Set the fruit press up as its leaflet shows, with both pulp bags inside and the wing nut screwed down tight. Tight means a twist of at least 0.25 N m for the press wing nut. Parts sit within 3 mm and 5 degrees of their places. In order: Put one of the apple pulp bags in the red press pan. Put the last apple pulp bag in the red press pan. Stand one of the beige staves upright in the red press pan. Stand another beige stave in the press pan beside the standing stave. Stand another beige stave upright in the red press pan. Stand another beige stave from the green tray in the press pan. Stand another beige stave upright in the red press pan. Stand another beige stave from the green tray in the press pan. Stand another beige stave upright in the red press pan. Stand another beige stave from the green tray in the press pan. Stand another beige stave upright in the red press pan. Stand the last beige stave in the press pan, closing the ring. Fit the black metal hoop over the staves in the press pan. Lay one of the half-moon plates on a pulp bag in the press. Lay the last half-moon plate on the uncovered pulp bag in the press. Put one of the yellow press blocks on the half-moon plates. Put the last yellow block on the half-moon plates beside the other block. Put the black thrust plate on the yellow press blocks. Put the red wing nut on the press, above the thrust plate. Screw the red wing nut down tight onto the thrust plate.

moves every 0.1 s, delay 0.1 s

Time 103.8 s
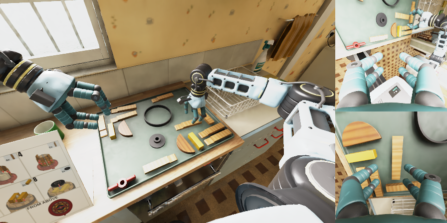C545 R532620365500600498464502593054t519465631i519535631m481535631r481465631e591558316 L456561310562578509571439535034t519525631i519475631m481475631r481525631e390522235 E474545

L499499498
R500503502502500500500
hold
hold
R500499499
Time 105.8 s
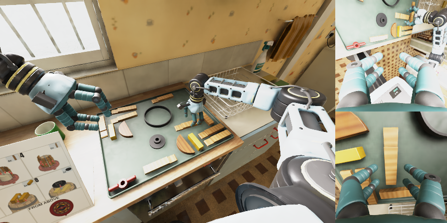C545 R532632369500600500465500594054t519465631i519535631m481535631r481465631e588562318 L456562310562578509571439535034t519525631i519475631m481475631r481525631e390523235 E474545

R500516498t499512500i500488500m500488500r500512500
R500509498t500512500i500488500m500488500r500512500
Rt500512500i500488500m500488500r500512500
Rt500502500i500498500m500498500r500502500
Rt500507498i500489497m500489497r500511497
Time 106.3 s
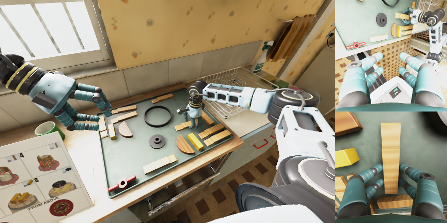C545 R532639369500600500465500594030t519477631i519523631m481523631r481477631e587564318 L456562310562578509571439535034t519525631i519475631m481475631r481525631e390523235 E474545

Rt500516493i500475489m500475489r500524490
Rt500524489i500464481m500464481r500535482
hold
hold
R500490499
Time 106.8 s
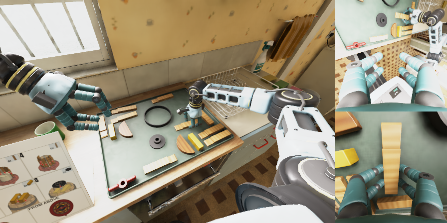C545 R532639369500600500465500594025t519480630i519521630m481521630r481479630e587564318 L456562310562578509571439535034t519525631i519475631m481475631r481525631e390523235 E474545

R499479497500500501500
R492465491498500504500
R483454481496499507500
R469449467494498513500
R457447455491497517500
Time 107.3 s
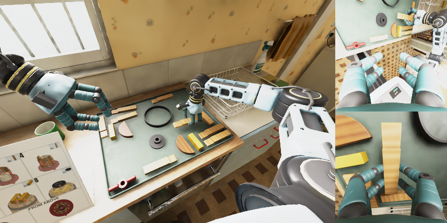C545 R529629366495600498465500594025t519480630i519521630m481521630r481479630e589562317 L456562310562578509571439535034t519525631i519475631m481475631r481525631e390523235 E474545

R449448447490496521500
R446448443489496523500
R444449442489496524500
R444449441488496524500
R444449441488496524500e500496501
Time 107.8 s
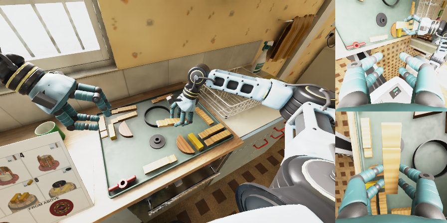C545 R509608345468594486460501592025t519480630i519521630m481521630r481479630e592559315 L456562310562578509571439535034t519525631i519475631m481475631r481525631e390523235 E474545

R445449442489496524500e497495503
R447452444490497524500
R452455449491497522500 L500500499
R462465459492498518500 L504505501
R472474470494498513500 L509510503
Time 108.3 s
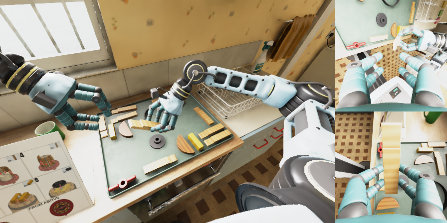C545 R487589324443577473456500590025t519480630i519521630m481521630r481479630e592557316 L456562311562578509571439535034t519525631i519475631m481475631r481525631e390523236 E474545

R484485482496499508500 L516517506
R492492490 L521522508
L521522509
L518519507t500495500i500504500m500505500r500495500
L511512504
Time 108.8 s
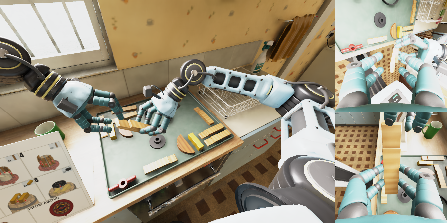C545 R482584318437571469455499589025t519480630i519521630m481521630r481479630e590557317 L462570314562578509571439535034t519525631i519475631m481475631r481525631e392524240 E474545

L506506501t500495500i500504500m500505500r500495500
Lt500495500i500504500m500505500r500495500
Lt500495500i500504500m500505500r500495500
Lt500495500i500504500m500505500r500495500
Rt500521491i500465481 Lt500495500i500504500m500505500r500495500
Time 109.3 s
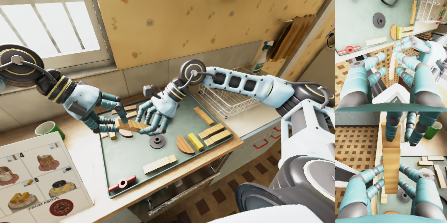C545 R482584318437571469455500589025t519480630i519521630m481521630r481479630e590558317 L464572315562578509571439535019t519516631i519481631m481482631r481517631e393525243 E474545

Lt500495500i500504500m500505500r500495500
Lt500495500i500504500m500505500r500495500
Lt500495500i500504500m500505500r500499500
Lt500495500i500504500m500505500
Lt500495500i500504500m500505500r500501499
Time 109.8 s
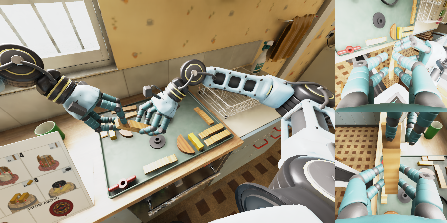C545 R482584318437571469455500589025t519480630i519521630m481521630r481479630e590558317 L465572315562578509571439535006t519509631i519486631m481489631r481514632e393525243 E474545

Lt500498500i500499500m500501500r500498499
Lt500495497i500508497m500509496r500488496
Lt500488493i500520490m500521488r500476489
Rt500511496i500481493m500481493r500518493 Lt500481487i500531481m500532478r500465479
Rt500499500i500499500m500501500r500501500 Lt500481487i500530479m500534476r500464476
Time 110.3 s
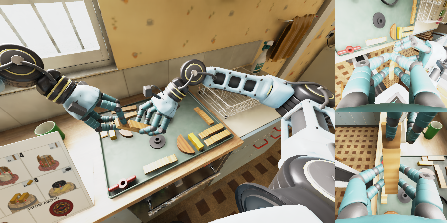C545 R482584318437571469455500589026t519480630i519521630m481521630r481479630e590558317 L465572315562578509571439535000t519503629i519492629m481492631r481512631e393525243 E474545

R501499499t500498500i500502500m500502500r500498500 Li500529480m500533476r500465477
Rt500496500i500504500m500504500r500496500
R503496500t500490501i500510500m500510500r500489500
R508491503t500487501i500512500m500512500r500488500
R516486508499501499500t500491500i500509500m500509500
R527482515498503497500t500496500
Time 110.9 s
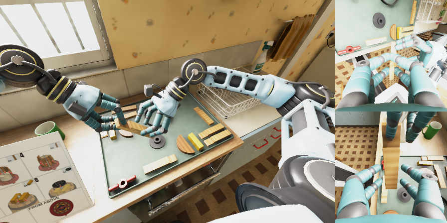C545 R482583318437571468455500589045t519469631i519530631m481530631r481470630e591557317 L464572315562578509571439535000t519502628i519492629m481492630r481512631e393525243 E474545

R536490523496508492500t500501500i500499500m500500501r500500501 L498498496499498500500
R543506532493515485500i500499500m500499500 L495495493496495501500
R549523540490522478500 L488489485492489503500
R553535546488528474500m500499500r500501500 L480482477486482505500e498479476
R556540549489531472500 L470474466480473507500
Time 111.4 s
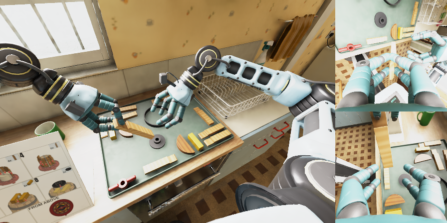C545 R496582328442576472468511594051t519467631i519534631m481533631r481466631e596555312 L463571313561579509570441541000t519502628i519492629m481492630r481512631e392523241 E474545

R557543550490534472500 L461466455474464510500
R558544550492535472500 L454459446471456512500
R558544550494536473500 L450455441470450514500
R558544550496537473500 L449454440471447514500e497487447
R558544551498538474500 L449454440473446515500e495498454
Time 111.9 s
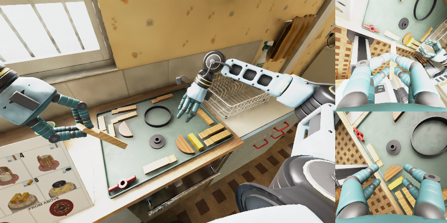C545 R519599349462590481519528594051t519467631i519534631m481533631r481467631e598556310 L448558297546588509544469585000t519502628i519492629m481492630r481511631e391513222 E474545

R558544551500539475500e492502507 L452458444477449514500e493505463
R557544551502539477500 L457463451481455513500e494508472
R555541548504538479500 L466471461486463511500e497505481
R550537543505534481500 L475479471490473509500
R541530535505528484500 L485486481493483506500
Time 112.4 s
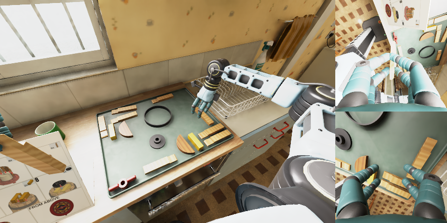C545 R542617370485599493570516570051t519467631i519534631m481533631r481467631e596557313 L430542276526596505482499598000t519502628i519492629m481492630r481511631e388514206 E474545

R530522525505520488500
R519514516504513493500
R510507508503507496500
R504503503 L499499498
hold
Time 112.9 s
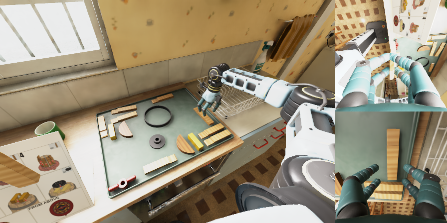C545 R554626380499600499588502548051t519467631i519534631m481533631r481467631e592559315 L426539272520598503468504595000t519502628i519492629m481492630r481511631e388514204 E474545

hold
hold
R500508499
R501516500
R501525500500501499500
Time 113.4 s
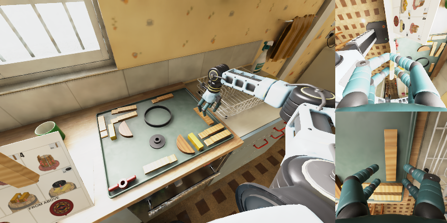C545 R554627381500600500588500547051t519467631i519534631m481533631r481467631e592560315 L425539272520598503468504595000t519502628i519492629m481492630r481511631e389514204 E474545

R501529500
R501529499
R501525499t500506500i500494500m500494500r500506500
R501517498t500512500i500488500m500488500r500512500
Rt500512500i500488500m500488500r500512500
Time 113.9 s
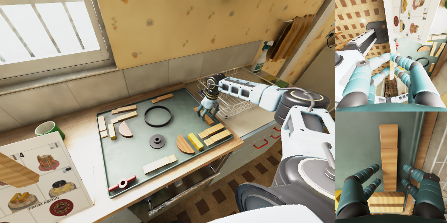C545 R555637381501600499588500547049t519468631i519533631m481532631r481468631e590563316 L425539272520598503468504595000t519502628i519492629m481492630r481511631e389514204 E474545

Rt500511500i500488500m500488500r500512500
Rt500503500i500495499m500495499r500505499
R500500499t500511496i500482494m500482493r500518493
Rt500520491i500469485m500468484r500530485
Rt500523489i500464481m500464480r500536481
Rr500535481
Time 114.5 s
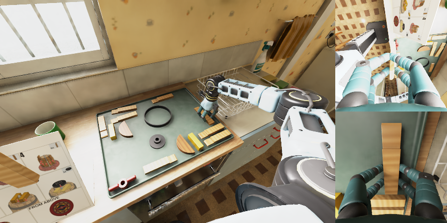C545 R555639381501600500588500547026t519480630i519522631m481521631r481479631e590564316 L425539272520598503468504595000t519502628i519492629m481492630r481511631e389514204 E474545

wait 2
R500490499
R499480498500499501500
R494466492500495503500
R487456484498489506500
R475449470497478511500
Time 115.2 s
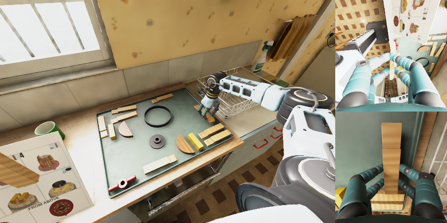C545 R554633380499600500587501549025t519480630i519522631m481521631r481480631e591562315 L425539272520598503468504595000t519502628i519492629m481492630r481511631e389514204 E474545

R465446458495468516500
R456445449496460520500
R452445445497457523500
R451444443499456525500
R450444442501456526500
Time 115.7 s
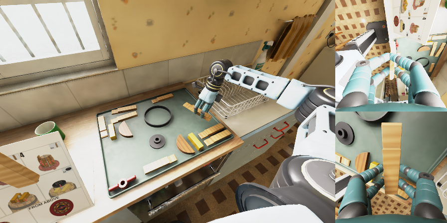C545 R538612363478597491554520582025t519480630i519522631m481521631r481480631e599557310 L425539272520598503468504595000t519502628i519492629m481492630r481511631e388514204 E474545

R450444441504457528500
R450445441506458529500
R450445441508459530500
R451446442510461531500
R455450447511465530500
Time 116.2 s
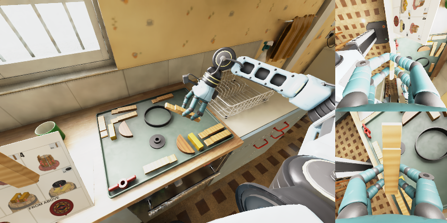C545 R518590341453586478492520598025t519480630i519522631m481521631r481480631e603554306 L425539272520598503468504595000t519502628i519492629m481492630r481511631e388514204 E474545

R460456453510471527500
R470466464508478521500
R479476474506485516500e499497502
R488486485e500497501
Re500498501
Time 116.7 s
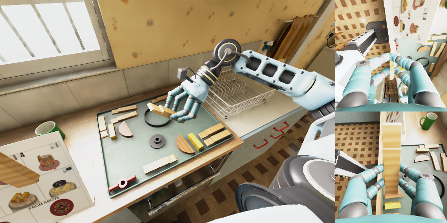C545 R505576326439573470458502591025t519480630i519522631m481521631r481480631e603553305 L425539272520598503468504595000t519502628i519492629m481492630r481511631e389514204 E474545

R498497496500498502500
hold
hold
R500499499
B500503500
